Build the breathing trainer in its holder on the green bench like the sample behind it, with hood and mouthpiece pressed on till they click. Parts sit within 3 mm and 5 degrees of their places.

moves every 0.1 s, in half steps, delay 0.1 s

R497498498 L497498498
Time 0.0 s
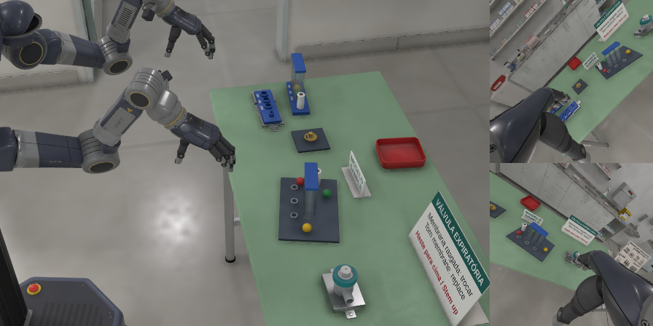C542 R472769550500600500600500497096t515488623i521606624m504606625r487607622l472604602e406778569 L456770663500600500400500503096t515512623i521394624m504394625r487393622l472396602e397785685

B502499500
B508498500
B517497500
B525495501
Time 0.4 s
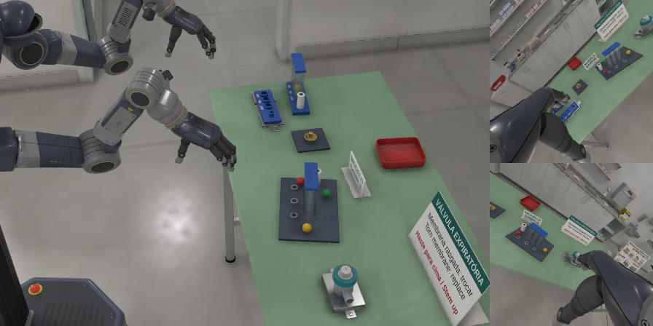C542 R473768550500600500600500497096t515488623i521606624m504606625r487607622l472604602e407778569 L457769662500600500400500503096t515512623i521394624m504394625r487393622l472396602e399785684

B532493501
B539491501
R498500496 B544490500
B548489501
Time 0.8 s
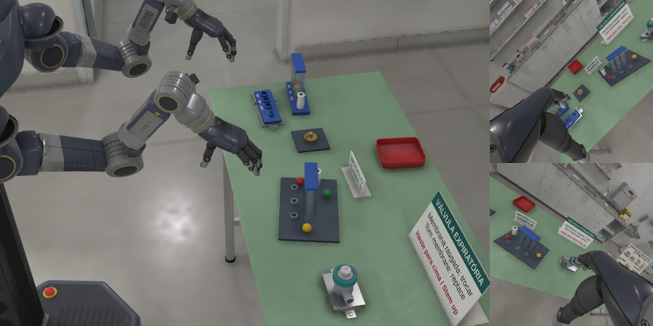C542 R487769547500600500600500497096t515488623i521606624m504606625r487607622l472604602e421778566 L470770659500600500400500503096t515512623i521394624m504394625r487393622l472396602e412785681

B551489501
B553488501
B554488501
B553488501
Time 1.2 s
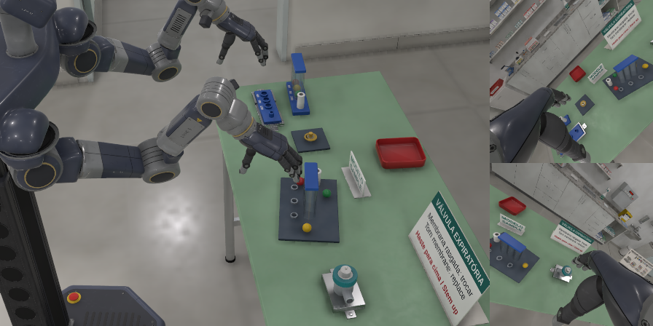C542 R512769541500600500600500498096t515488623i521606624m504606625r487607622l472604602e443778560 L495770653500600500400500502096t515512623i521394624m504394625r487393622l472396602e434785676

B551489501
B547490500
B542491500
B536492501
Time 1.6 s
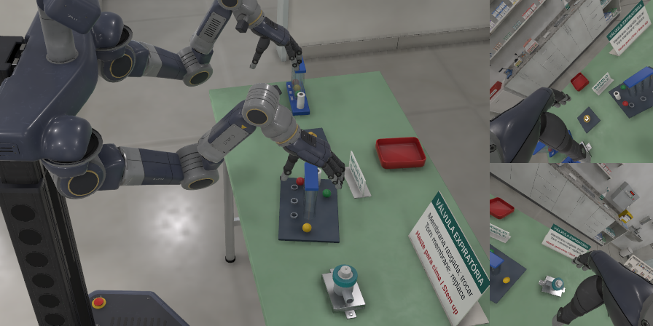C542 R534769535500600500600500498096t515488623i521606624m504606625r487607622l472604602e465778555 L517770648500600500400500502096t515512623i521394624m504394625r487393622l472396602e456785670

B530493501
B522495500
B514497500
hold
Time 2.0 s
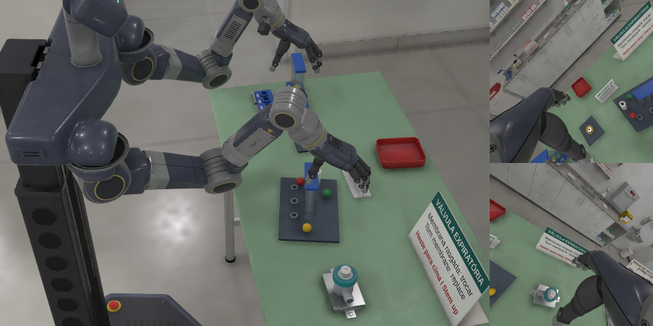C542 R545769533500600500600500498096t515488623i521606624m504606625r487607622l472604602e478778552 L528770646500600500400500502096t515512623i521394624m504394625r487393622l472396602e469785667

hold
hold
hold
hold
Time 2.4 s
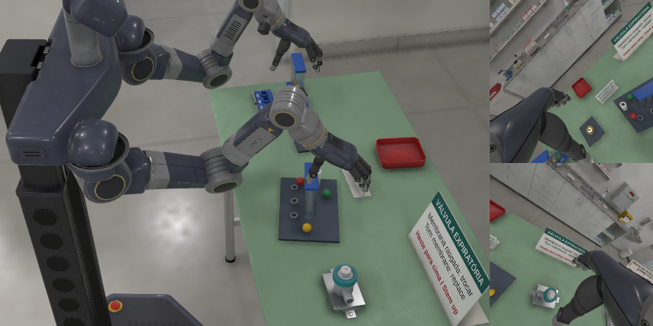C542 R545768533500600500600500498096t515488623i521606624m504606625r487607622l472604602e480778552 L528770646500600500400500502096t515512623i521394624m504394625r487393622l472396602e470785667

hold
hold
hold
hold
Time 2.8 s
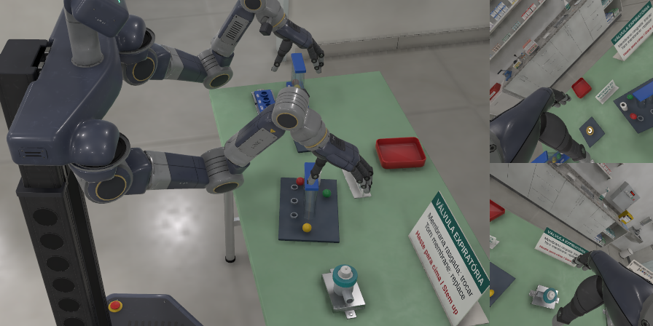C542 R546769533500600500600500498096t515488623i521606624m504606625r487607622l472604602e480778552 L529770645500600500400500502096t515512623i521394624m504394625r487393622l472396602e470785667

L497498498
Li501500500r500507501l500501500
Li502500500m501500500r500533498l502518507
Lm502500500r502561474l505549500
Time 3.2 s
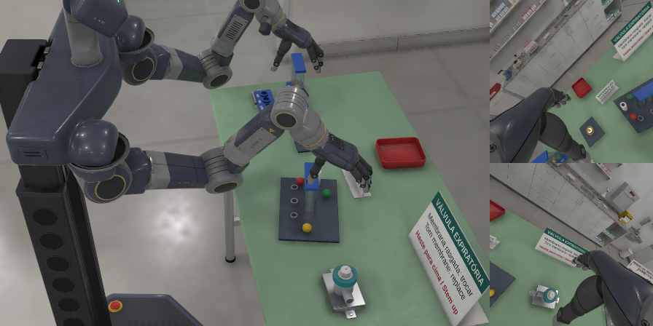C542 R546769533500600500600500498096t515488623i521606624m504606625r487607622l472604602e480778552 L529770645500600500400500502096t515512623i522395624m504394625r487399622l472397603e470785667

Li502500500r502553453l507562474
Lr504528453l505542454
Lr502506474
Lr500501492l500499483
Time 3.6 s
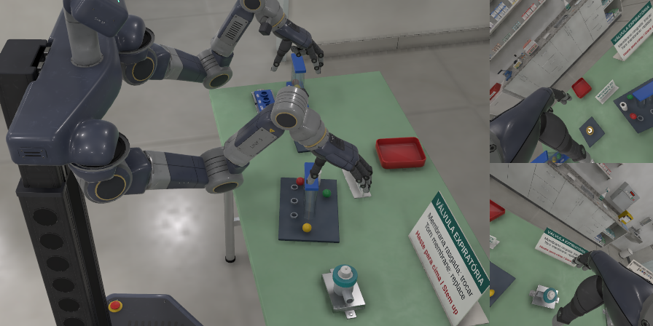C542 R546769533500600500600500498096t515488623i521606624m504606625r487607622l472604602e480778552 L529770645500600500400500502096t515512623i524395624m506394625r490459578l478462579e470785667

Lr500500495l501499493
R501494491 L498502489500502500500t500493501i500510501m500508500
R506480480 L498510474503506499500t500488501i500515501m500512500e494500505
R514462469 L500520454506510499500t500488501i500513500m500512500e488498514
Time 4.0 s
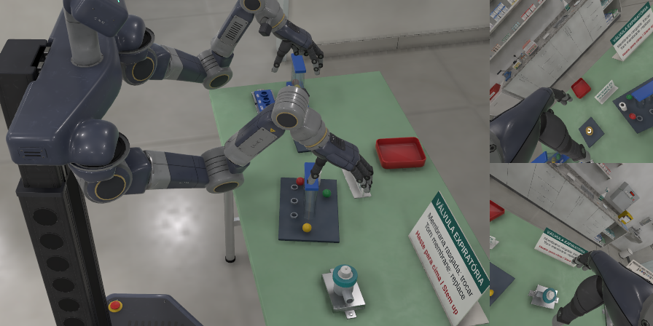C542 R546768532500600500600500498096t515488623i521606624m504606625r487607622l472604602e480778551 L529771644500600500400500503093t515508624i524402626m506399625r490460567l479461560e470785667

R524446456 L503528436507514497500t500488500i500511500m500512500e486492520
R528438449 L505536423507516497500t500487500i500512500m500512500e490486522
R527438448501500498500 L506542414507518497500t500487500i500512500m500512500e500488510
R522448454 L505544409508520496500t500488500i500506500m500512500e512502486
